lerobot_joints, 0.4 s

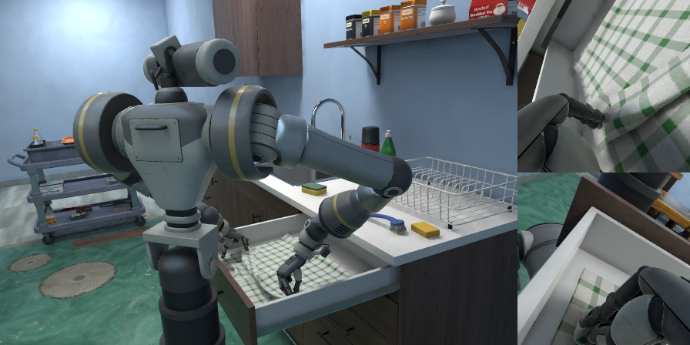R joints 58 55 -110 105 101 -51 -86, 259 -191 803, -14 -10 -98, -57 82 0, 0, tips 12 30 105, 20 39 104, 5 38 105, -8 36 47, -18 35 43. L joints 59 35 -108 88 7 -37 64, 513 106 779, 16 16 -97, -79 61 -3, 81, tips 13 11 103, 19 -88 105, 5 -88 105, -8 -34 56, -18 -33 50. Torso joints 323. Camera -672 -493 1425, 90 37 -25, 36 -93 -6
{"right_j1.pos": 58.4, "right_j2.pos": 54.8, "right_j3.pos": -109.6, "right_j4.pos": 104.5, "right_j5.pos": 101.4, "right_j6.pos": -50.6, "right_j7.pos": -86.5, "right_grip.pos": 0, "right_thumb_x.pos": 12.4, "right_thumb_y.pos": 29.8, "right_thumb_z.pos": 105.3, "right_index_x.pos": 20.0, "right_index_y.pos": 38.6, "right_index_z.pos": 104.4, "right_middle_x.pos": 5.3, "right_middle_y.pos": 37.5, "right_middle_z.pos": 105.0, "right_ring_x.pos": -8.1, "right_ring_y.pos": 35.8, "right_ring_z.pos": 46.7, "right_little_x.pos": -18.2, "right_little_y.pos": 35.0, "right_little_z.pos": 42.7, "left_j1.pos": 59.4, "left_j2.pos": 35.1, "left_j3.pos": -108.0, "left_j4.pos": 88.4, "left_j5.pos": 6.7, "left_j6.pos": -36.8, "left_j7.pos": 64.2, "left_grip.pos": 100, "left_thumb_x.pos": 12.5, "left_thumb_y.pos": 10.9, "left_thumb_z.pos": 103.0, "left_index_x.pos": 19.4, "left_index_y.pos": -88.0, "left_index_z.pos": 104.7, "left_middle_x.pos": 5.4, "left_middle_y.pos": -88.4, "left_middle_z.pos": 105.4, "left_ring_x.pos": -8.1, "left_ring_y.pos": -34.1, "left_ring_z.pos": 55.6, "left_little_x.pos": -17.8, "left_little_y.pos": -32.7, "left_little_z.pos": 50.1, "t1.pos": 323.4}

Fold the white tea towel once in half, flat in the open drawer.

{"right_j1.pos": 58.4, "right_j2.pos": 54.8, "right_j3.pos": -109.6, "right_j4.pos": 104.5, "right_j5.pos": 101.4, "right_j6.pos": -50.7, "right_j7.pos": -86.5, "right_grip.pos": 0, "right_thumb_x.pos": 15.4, "right_thumb_y.pos": 57.7, "right_thumb_z.pos": 93.3, "right_index_x.pos": 15.2, "right_index_y.pos": 27.2, "right_index_z.pos": 99.0, "right_middle_x.pos": 3.1, "right_middle_y.pos": 26.5, "right_middle_z.pos": 97.8, "right_ring_x.pos": -8.2, "right_ring_y.pos": 35.6, "right_ring_z.pos": 46.8, "right_little_x.pos": -17.8, "right_little_y.pos": 34.6, "right_little_z.pos": 43.0, "left_j1.pos": 59.1, "left_j2.pos": 35.7, "left_j3.pos": -107.9, "left_j4.pos": 89.0, "left_j5.pos": 6.4, "left_j6.pos": -37.1, "left_j7.pos": 64.3, "left_grip.pos": 100, "left_thumb_x.pos": 14.1, "left_thumb_y.pos": 15.0, "left_thumb_z.pos": 101.2, "left_index_x.pos": 19.6, "left_index_y.pos": -89.9, "left_index_z.pos": 104.4, "left_middle_x.pos": 5.4, "left_middle_y.pos": -89.9, "left_middle_z.pos": 105.5, "left_ring_x.pos": -8.9, "left_ring_y.pos": -34.1, "left_ring_z.pos": 55.7, "left_little_x.pos": -17.3, "left_little_y.pos": -32.7, "left_little_z.pos": 49.6, "t1.pos": 323.4}
